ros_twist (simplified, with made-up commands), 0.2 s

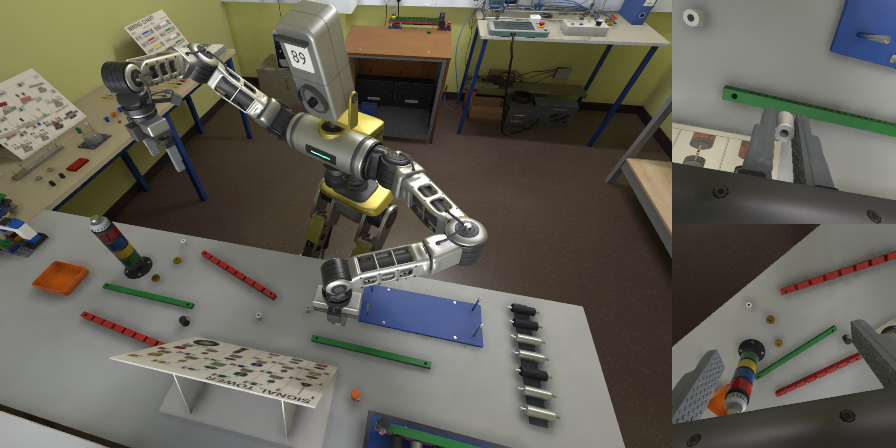R 442 -246 1184, 0 0 -100, 0 100 0, 110. L 425 299 887, 1 0 -100, -41 91 -1, 15. Base. Camera 698 536 1665, -51 -43 -74, -61 79 -4

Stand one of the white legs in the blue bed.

right_twist: {linear: {x: 0.000, y: 0.000, z: 0.000}, angular: {x: 0.00, y: 0.00, z: 0.00}}
right_gripper: {position: 0.110}
left_twist: {linear: {x: -0.159, y: 0.213, z: 0.020}, angular: {x: 0.00, y: 0.01, z: 0.50}}
left_gripper: {position: 0.000}
cmd_vel: {linear: {x: 0.000, y: 0.000}, angular: {z: 0.00}}
